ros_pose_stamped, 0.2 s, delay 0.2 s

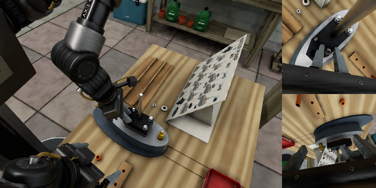R 469 -9 992, 17 56 -81, -96 29 0, 110. L 473 172 945, 40 18 -90, 41 -91 0, 22. Base. Camera 602 -128 1468, -18 61 -77, 94 34 5
right_pose: {position: {x: 0.4686, y: -0.0092, z: 0.9919}, orientation: {x: -0.565, y: 0.765, z: 0.185, w: 0.249}}
right_gripper: {position: 0.1099}
left_pose: {position: {x: 0.4728, y: 0.1723, z: 0.9447}, orientation: {x: -0.953, y: -0.205, z: -0.220, w: 0.047}}
left_gripper: {position: 0.0221}
base: {forward: 0.0000, left: 0.0000, turn_left: 0.000}

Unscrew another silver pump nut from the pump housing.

right_pose: {position: {x: 0.4687, y: -0.0089, z: 0.9921}, orientation: {x: -0.565, y: 0.765, z: 0.185, w: 0.249}}
left_pose: {position: {x: 0.4729, y: 0.1725, z: 0.9451}, orientation: {x: -0.973, y: -0.045, z: -0.224, w: 0.011}}
